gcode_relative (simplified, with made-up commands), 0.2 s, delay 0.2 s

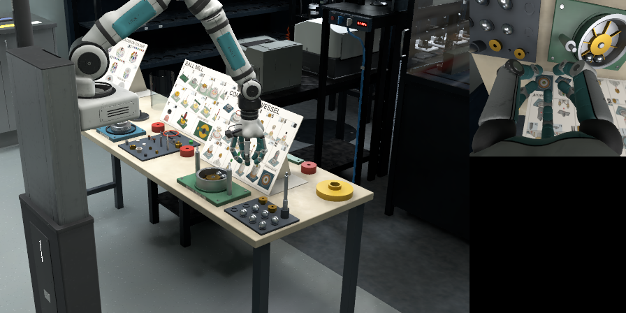R 507 -227 996, 0 0 -100, 73 68 0, 39, tips 0 -28 146, 27 -9 146, 16 22 146, -16 23 146, -26 -8 147. Base. Camera -778 -1733 1855, 58 71 -40, 78 -63 1

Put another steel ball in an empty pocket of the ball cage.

G91 G1 X-22.2 Y-35.2 Z-17.1 A0.0 B0.0 C0.0 S39.3
